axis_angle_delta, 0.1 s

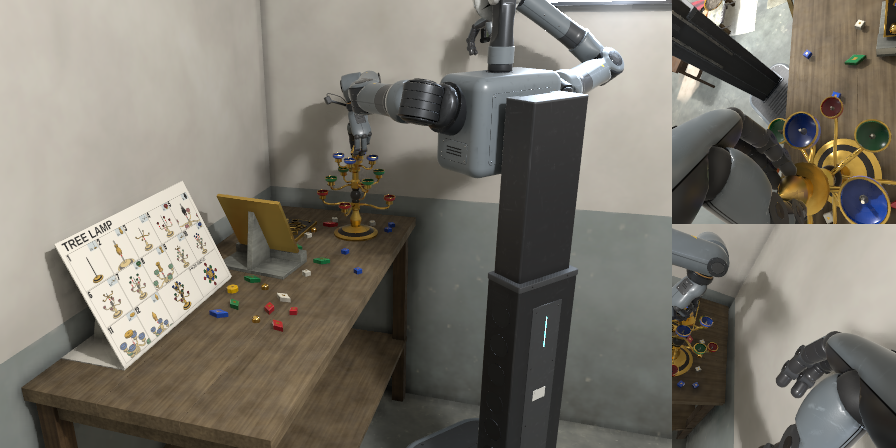R 422 -291 643, 0 1 -100, 99 16 1, 58, tips 17 10 123, 27 84 124, 6 84 124, -13 40 66. L 683 32 317, 39 -16 -90, 90 -12 41, 22, tips 18 -27 123, 25 -66 125, 6 -65 125, -14 -43 56. Base. Camera -1132 1182 810, 81 -48 -34, -51 -86 -2

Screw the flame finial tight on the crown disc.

right position: 0.0 0.0 0.0; gripper: 5.7; thumb: 0.0 0.1 0.0; index: 0.0 -0.1 0.0; middle: 0.0 0.0 0.0; ring: 0.0 0.0 0.0
left position: 0.0 0.1 0.1; rotation: 0.39 -0.43 -0.82 1.2; gripper: 2.3; thumb: 0.0 0.1 0.0; index: 0.0 -0.1 0.0; middle: 0.0 -0.2 0.0; ring: 0.0 0.0 0.0
base: 0.0 0.0 0.0
